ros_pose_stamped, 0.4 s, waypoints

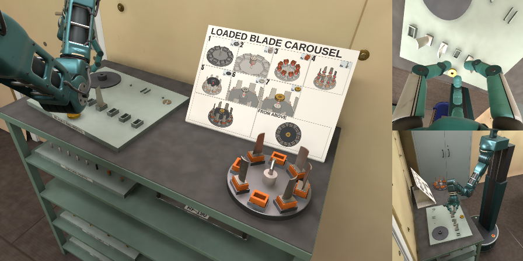R 516 157 141, 3 -1 -100, -32 -95 0, 31, tips 0 -24 152, 21 12 152, -21 12 153. Base. Camera -165 -396 523, 77 22 -59, 30 -95 4
pose: {position: {x: 0.5160, y: 0.1572, z: 0.1412}, orientation: {x: 0.987, y: -0.161, z: 0.014, w: 0.002}}
gripper: {position: 0.0309}
thumb: {thumb_x: 0.0000, thumb_y: -0.0236, thumb_z: 0.1524}
index: {index_x: 0.0206, index_y: 0.0119, index_z: 0.1521}
middle: {middle_x: -0.0206, middle_y: 0.0119, middle_z: 0.1527}
base: {forward: 0.0000, left: 0.0000, turn_left: 0.000}

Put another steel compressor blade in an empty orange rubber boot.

pose: {position: {x: 0.5362, y: 0.2392, z: 0.1353}, orientation: {x: 0.999, y: -0.039, z: 0.001, w: -0.001}}
gripper: {position: 0.0308}
thumb: {thumb_x: 0.0000, thumb_y: -0.0237, thumb_z: 0.1524}
index: {index_x: 0.0213, index_y: 0.0118, index_z: 0.1526}
middle: {middle_x: -0.0206, middle_y: 0.0117, middle_z: 0.1527}
